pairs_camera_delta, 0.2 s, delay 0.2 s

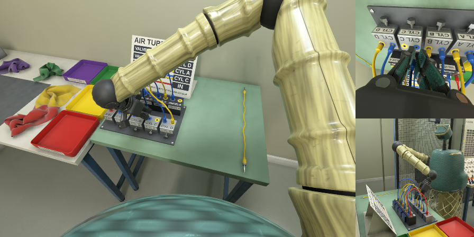R -140 -24 694, 27 20 94, -86 -38 33, 13. Camera 1447, 0 -65 -76

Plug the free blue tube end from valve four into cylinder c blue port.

position x=-1 y=+1 z=+4 rotation rx=+0.5 ry=+0.0 rz=-0.7 grip=-13
